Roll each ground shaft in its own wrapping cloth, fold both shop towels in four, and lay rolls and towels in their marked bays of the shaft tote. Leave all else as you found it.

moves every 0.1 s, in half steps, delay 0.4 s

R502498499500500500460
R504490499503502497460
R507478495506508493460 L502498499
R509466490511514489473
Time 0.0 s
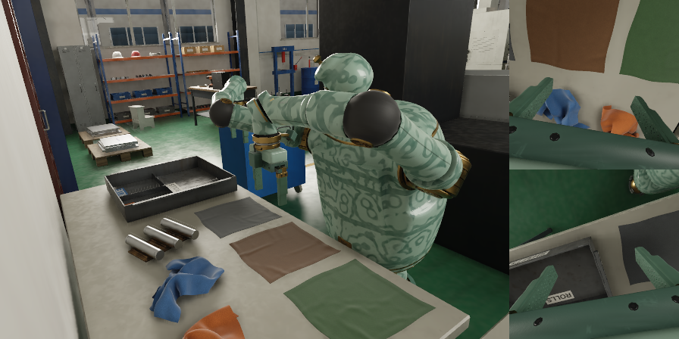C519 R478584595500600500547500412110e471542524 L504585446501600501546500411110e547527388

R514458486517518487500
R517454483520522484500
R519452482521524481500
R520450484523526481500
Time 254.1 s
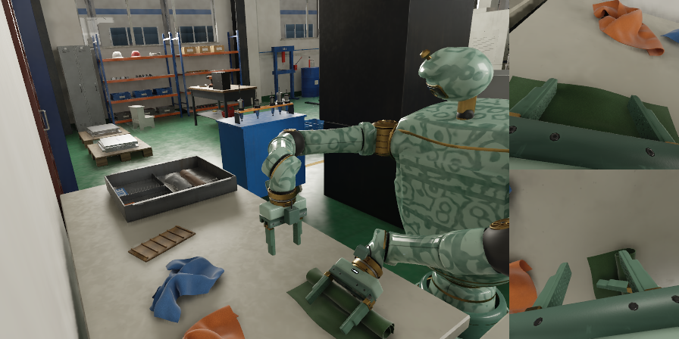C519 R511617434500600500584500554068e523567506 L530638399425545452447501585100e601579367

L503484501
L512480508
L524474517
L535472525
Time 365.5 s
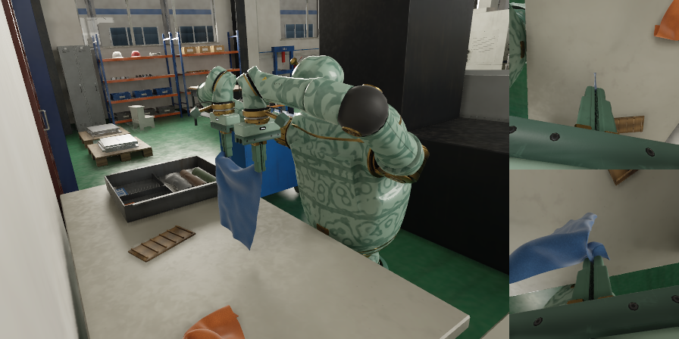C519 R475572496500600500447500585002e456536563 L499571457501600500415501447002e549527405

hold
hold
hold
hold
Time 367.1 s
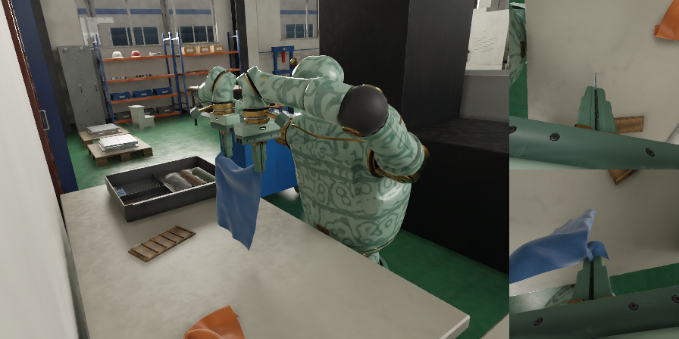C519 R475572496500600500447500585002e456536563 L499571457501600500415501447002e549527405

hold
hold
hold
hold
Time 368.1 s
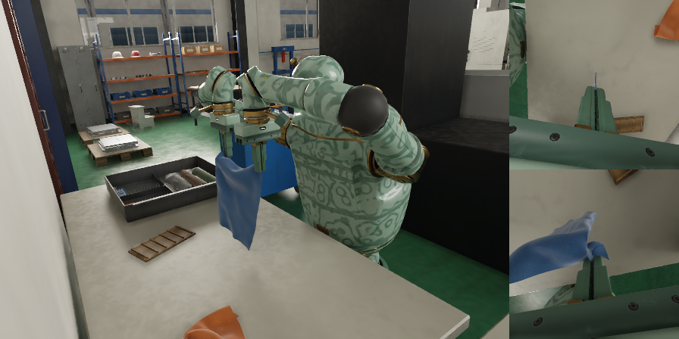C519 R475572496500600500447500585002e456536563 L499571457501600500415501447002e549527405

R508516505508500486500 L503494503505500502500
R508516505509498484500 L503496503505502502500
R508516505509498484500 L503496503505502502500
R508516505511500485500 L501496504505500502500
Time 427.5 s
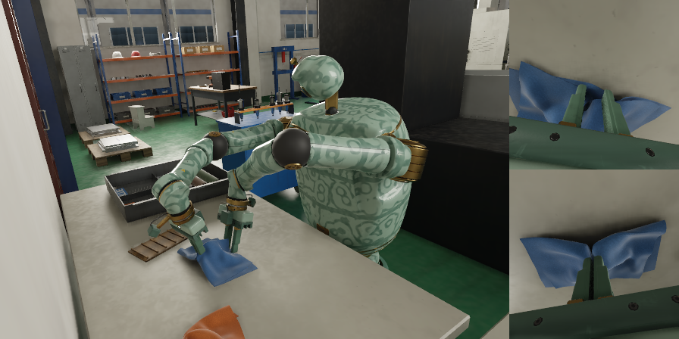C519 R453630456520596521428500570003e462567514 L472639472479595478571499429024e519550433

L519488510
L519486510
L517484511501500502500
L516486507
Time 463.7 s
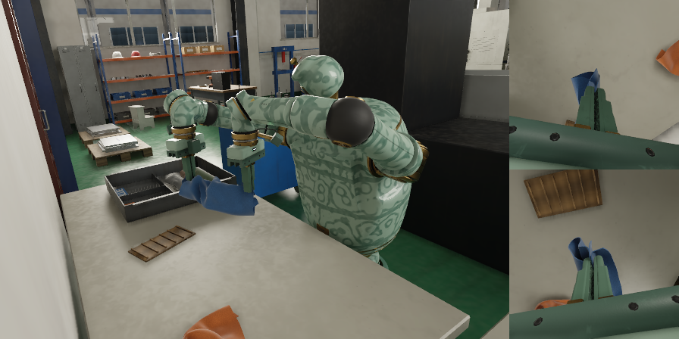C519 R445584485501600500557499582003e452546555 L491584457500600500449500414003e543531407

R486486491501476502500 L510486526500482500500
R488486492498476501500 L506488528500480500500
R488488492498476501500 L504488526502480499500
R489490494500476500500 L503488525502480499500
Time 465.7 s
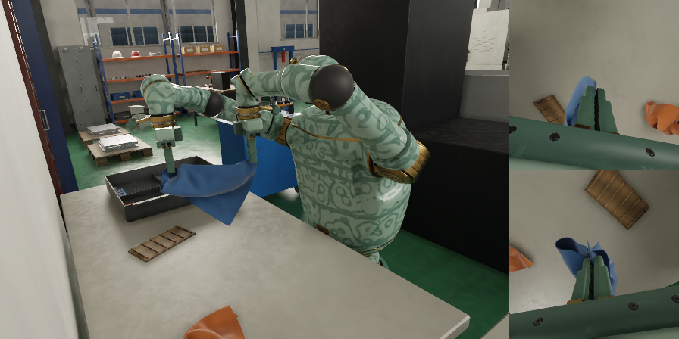C519 R436573471501600501473500596003e459535537 L493573484501600500527500404003e539518428

R506498483501482502500 L492498524500482500500e488508518
R503498486500486500500 L495498519500486500500e489506517
R503498490500490500500 L497498514500490500500e494504511
R502500495 L499500509e498502505
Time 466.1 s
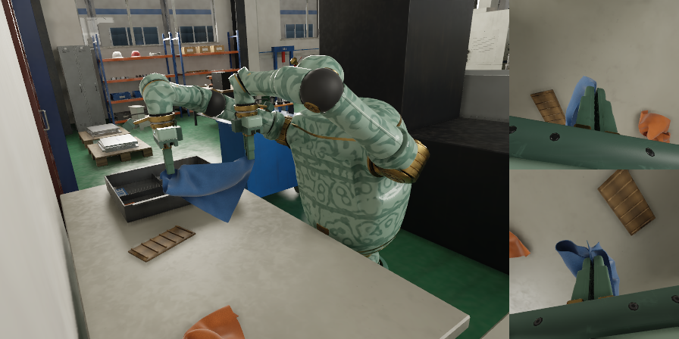C519 R437573466501600500456500590003e462534532 L491572491501600500543500410003e535519434

hold
hold
hold
hold
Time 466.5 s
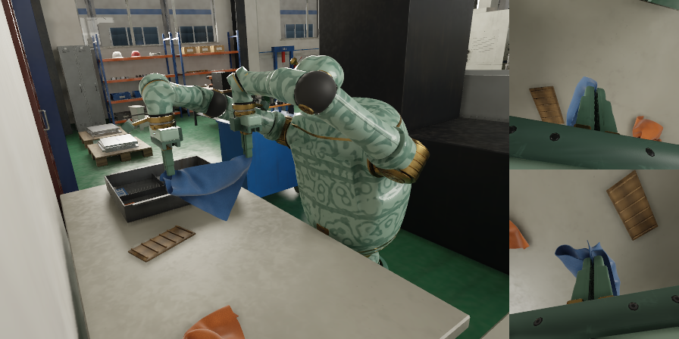C519 R438572463500600501447500585003e463534528 L490572495501600500553500415003e532521437

hold
hold
hold
R493496505498504501500 L500498496500504500500
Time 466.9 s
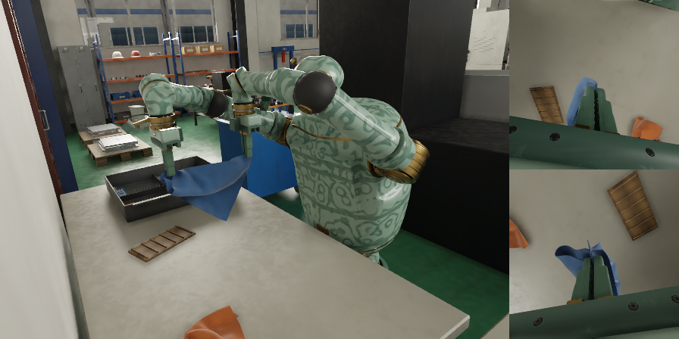C519 R438573462500600501446499584003e463534528 L490572495500600500553500415003e532521438

R487494509498508501500 L499498492499508503500
R480492514500514500500 L497498486497514503500
R477494519500518500500 L495498481495520504500
R476494522501522502500 L494496479494522507500
R476494522501522502500 L493496477492524507500
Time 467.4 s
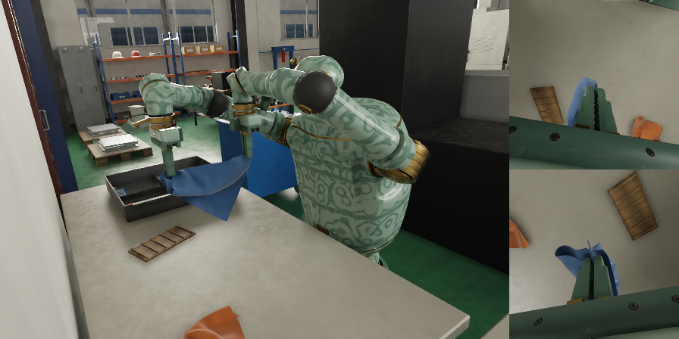C519 R438572463500600501447500585003e463534528 L490572495500600500552500415003e532521437

R479494523500524500500 L493494477492524507500
R481496524498524501500 L493494477494524507500
R483498524500524500500 L493494477494524507500
R487498522499522498500 L495494476493524505500
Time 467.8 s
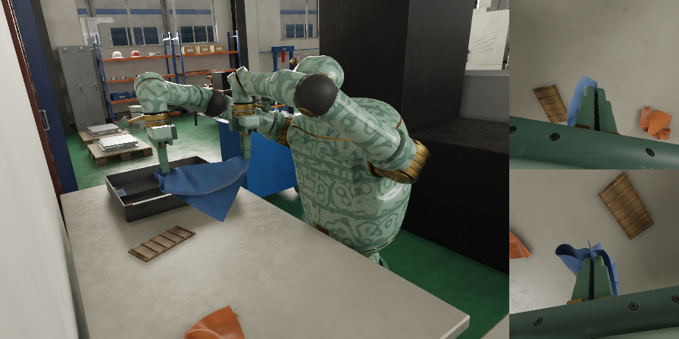C519 R433571466500600500458500591003e462534530 L488572491497600497541499409003e532522435

R490502523500522494500 L496494478493522505500
R493506526500522489500 L497494480495522504500
R496514529501522487500 L497494480494522502500
R500518528501522485500 L497492480496522501500
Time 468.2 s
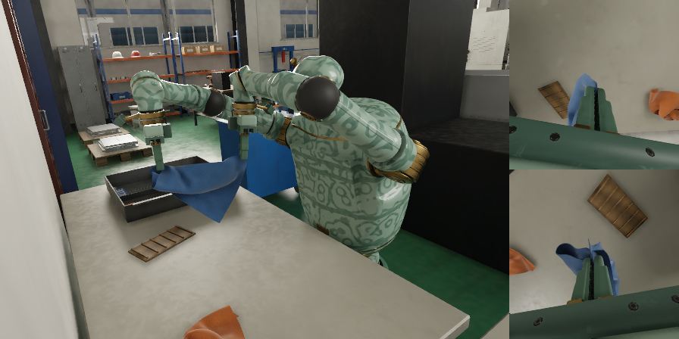C519 R429571471500600500475500597003e461534534 L486571486491599494524496403003e533523431

R504522528501522485500 L497492482496522501500
R506524526501522487500 L499490481496522501500
R507526525501522487500 L499492481494522502500
R510524522501522485500 L498492479495522504500
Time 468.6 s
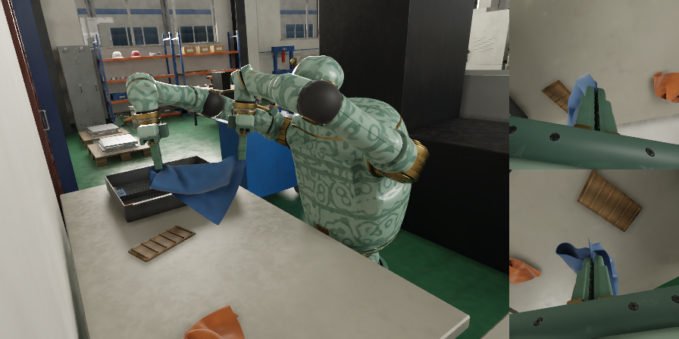C519 R427572477507600499490501600003e459536537 L485570482487599492508493401003e533525427

R512522519499520485500 L497492482497522503500
R513522517499520485500 L497490482496520501500
R515520516496520484500 L497490482496520500500e498514488
R518520514496520484500 L497490482496520501500
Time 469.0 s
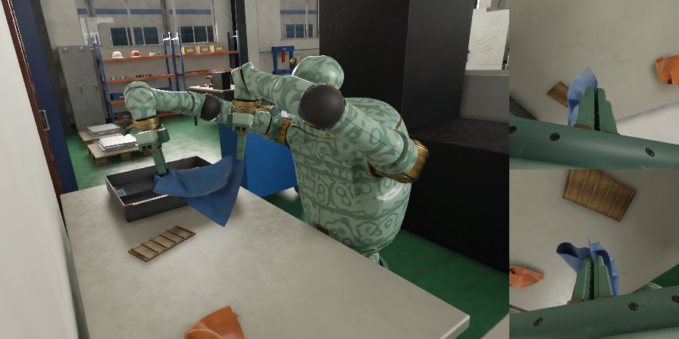C519 R428578482517599498507501600003e456540543 L485568477484598491492490401003e534527423

R520520514494520485500 L498492484496520501500
R522520513494520483500 L500490483496520501500
R525520514494522483500 L500488483496520500500
R525520514494520485500 L500490483496520500500
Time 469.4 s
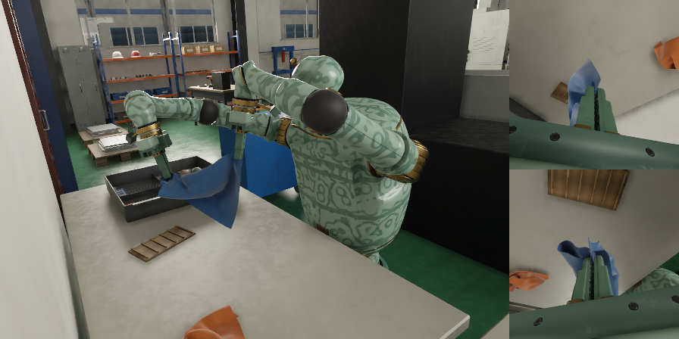C519 R430583486527596493522501598003e453545550 L484566473481598491477487404003e534529420

R525518514494520485500 L500490483496520501500
R527518513494520485500 L500490483496520501500
R528516511494520483500 L500490483496520501500
R527516509492520484500 L501490485496520501500
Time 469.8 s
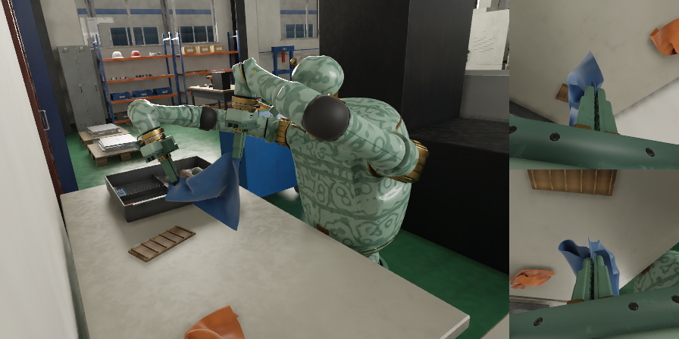C519 R434587488536592485536501593003e450552558 L483565470480598492463485408003e534531417

R531516507491520487500 L499490485496520501500
R536514503489520487500 L498488484496520500500
R539512500489520487500 L500488483496520500500
R540514499489520487500 L500488483496518501500
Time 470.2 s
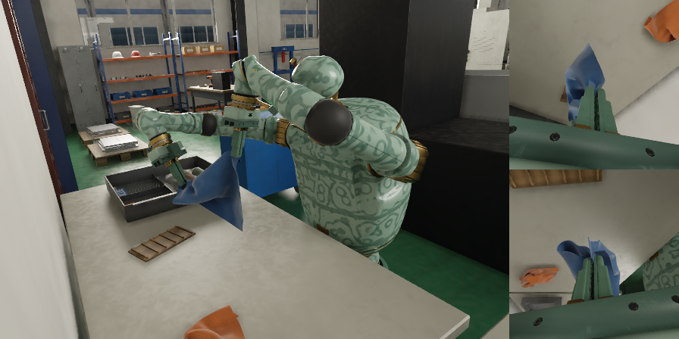C519 R440591491542587475550501587003e450559567 L483563466478597493450482415003e535533414

R541514495489520487500 L500488483494518502500
R539512491489520487500 L501488485494520502500
R534510489489520487500 L500488483496520500500
R530510484489520487500 L501488480496520500500e509498490
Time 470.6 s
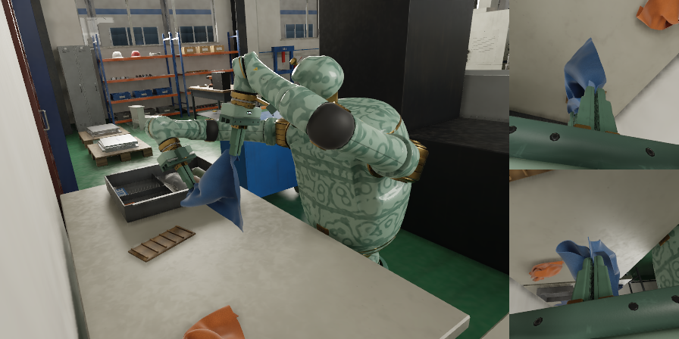C519 R446595491545581462562502578003e451568576 L482561463476597493438480424003e536535412

R527510477486516486500e509534513 L498486479494516502500e513492491
R525510469484514487500 L500484478494512502500e512490493
R525514460482512486500 L500482477494510502500e515486494
R526512451480510486500 L499480475494508502500
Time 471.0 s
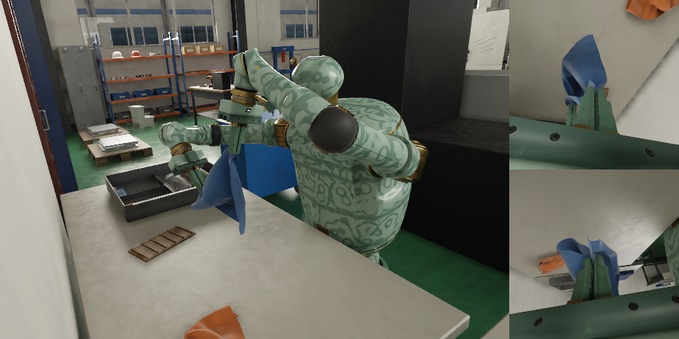C519 R454597490546573449573501568003e453574584 L482558459475597494428477434003e537536410

R532510445480508486500 L501478474493508503500
R535506441480508486500 L501478474492506501500
R533502442480508486500 L500478472492506501500e514486497
R532498443480506486500 L499480475493504503500e518480497
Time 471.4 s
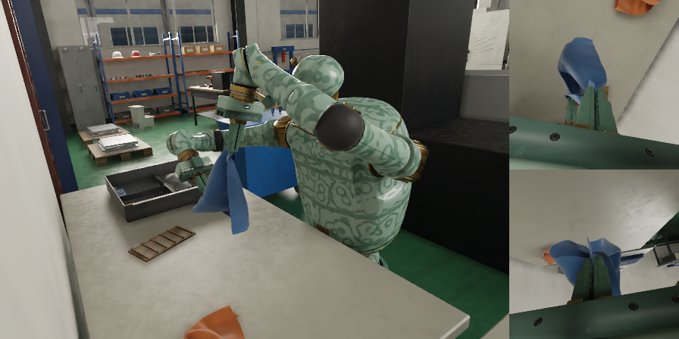C519 R459600483546562437580501560003e454581586 L482555454473596493422474443003e539534408

R530496444480504486500 L499478475493502503500
R526494441480502486500 L500478477493498503500
R524494439480500488500 L499476475494498502500
R520494441480500488500 L500478477494498502500
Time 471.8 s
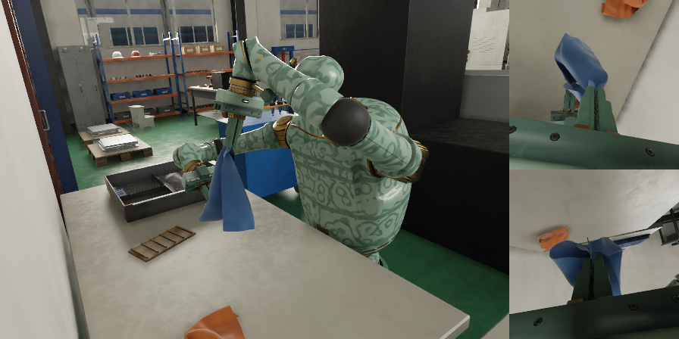C519 R466602471548548427583500555003e455589581 L481551449472595489420470448003e542532408

R518494446481502490500 L502480478494498502500e516480502
R516496453484502491500 L502482482494498502500e519476504
R512498465489500494500 L502484489494500502500e510484505
R508498476492500497500 L502490493496500501500
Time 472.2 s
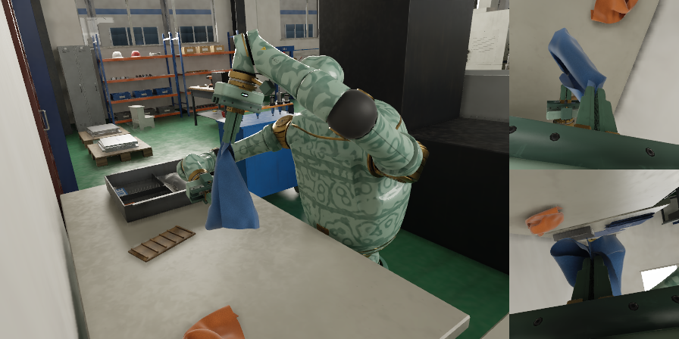C519 R472600459551532420584500554003e455597573 L481547444470594484420466450003e545528408

R504500488 L500494496
hold
R503500501500500500500
hold
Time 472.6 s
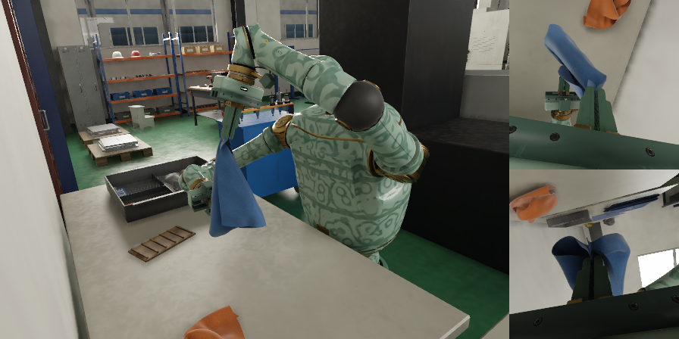C519 R475599449553519417584500554003e457604565 L481543440469593481421464451003e548525408

hold
hold
L501498502
hold
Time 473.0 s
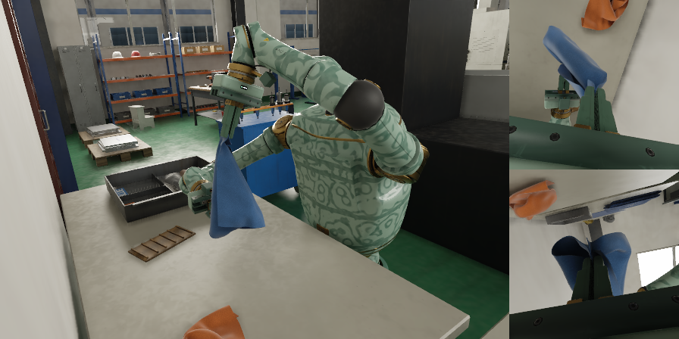C519 R475599447553517417584501554003e457605563 L481543439469593480421463451003e548524408

hold
hold
hold
hold
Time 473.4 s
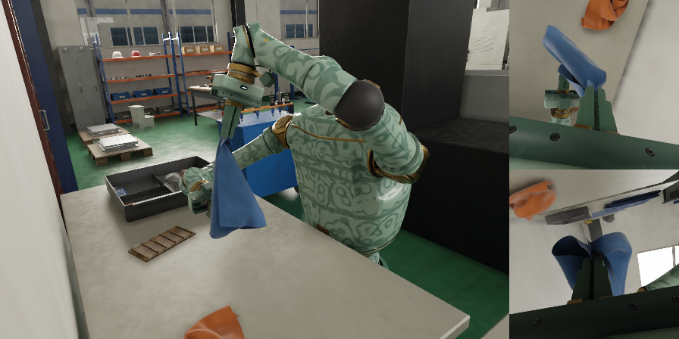C519 R475599447553517417584501554003e457605563 L480543439469593480421463451003e548524408

hold
R502498499500500500540
R502498499500500500540
R500498500500500500537
hold
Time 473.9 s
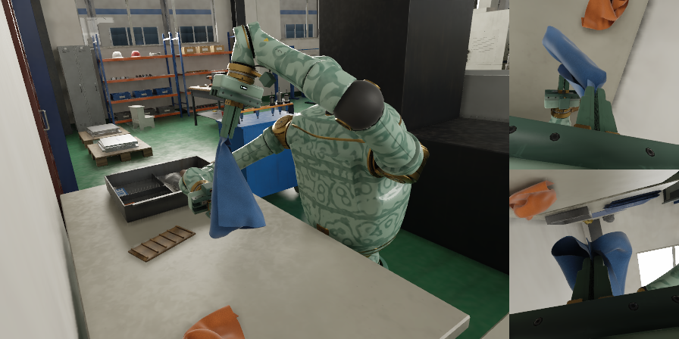C519 R475599447553517417584501554003e457605563 L480543439469593480421463451003e548524408

hold
hold
R503500501
hold
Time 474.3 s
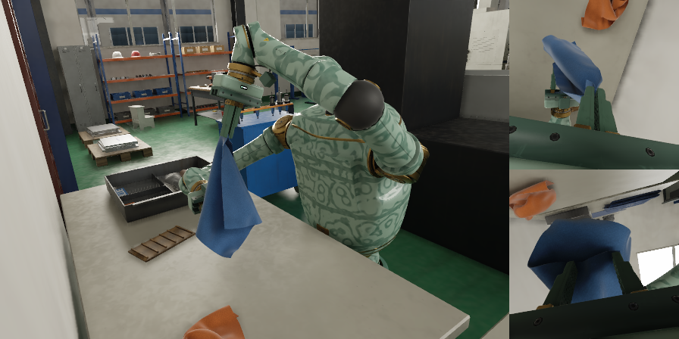C519 R475599447553517417584501554050e457605563 L480543439469593480421463451003e548524408

hold
hold
hold
hold
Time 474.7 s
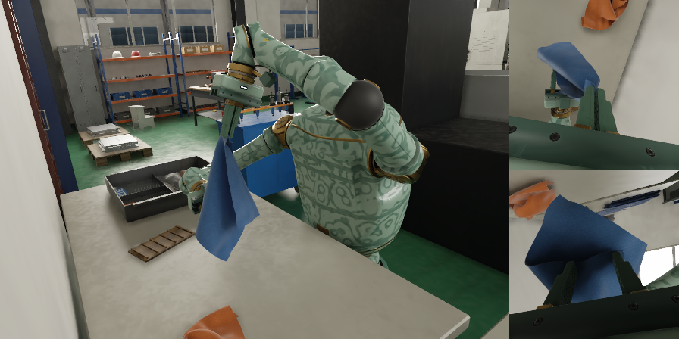C519 R475600447553517417584501554050e457605563 L480543439469593480421463451003e548524408

hold
R503496501
hold
hold
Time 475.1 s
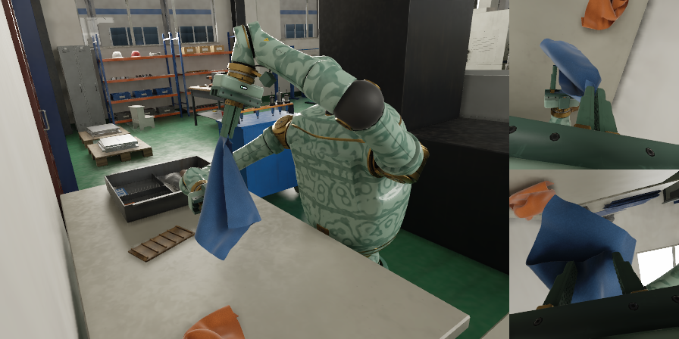C519 R475600447553517417584501554050e457605563 L480543439469593480421463451003e548524408

R500500500
hold
hold
hold
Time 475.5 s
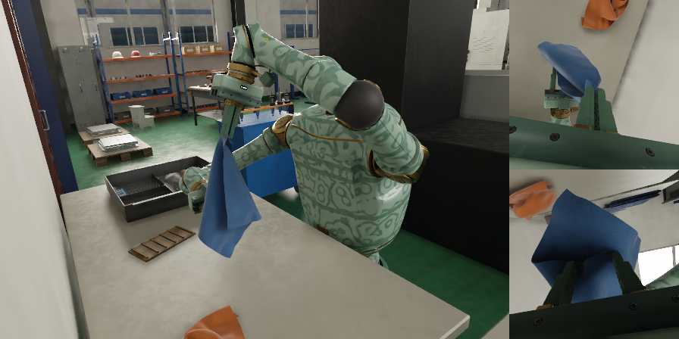C519 R475599447553517417584501554050e457605563 L480543439469593480421463451003e548524408

hold
hold
hold
hold
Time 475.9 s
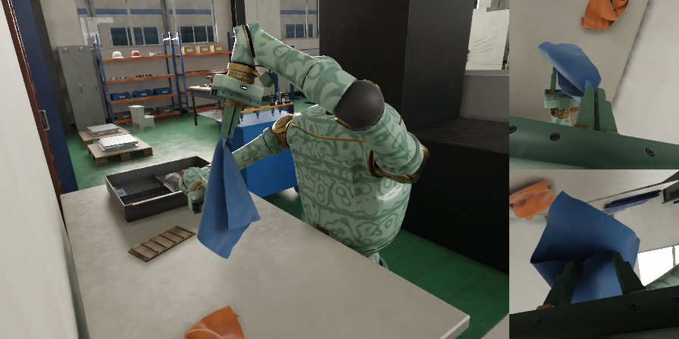C519 R475599447553517417584501554050e457605563 L480543439469593480421463451003e548524408

hold
hold
hold
hold
